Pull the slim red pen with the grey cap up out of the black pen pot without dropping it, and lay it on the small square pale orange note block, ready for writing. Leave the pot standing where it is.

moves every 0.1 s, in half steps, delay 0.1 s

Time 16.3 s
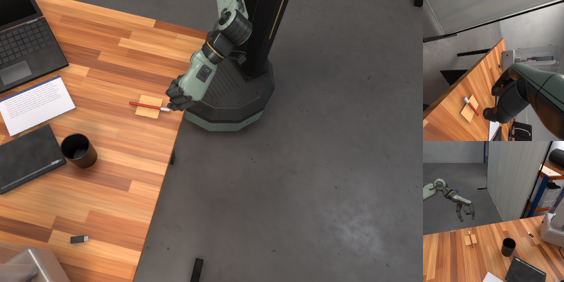C569 R486712366435575512481500402034t519520648i520593650m508552589r486548579e525686472

hold
hold
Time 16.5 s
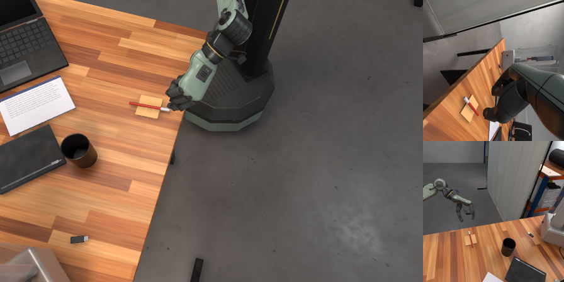C569 R486712365435575512481500402034t519520648i520593650m508552589r486548579e525686472

done
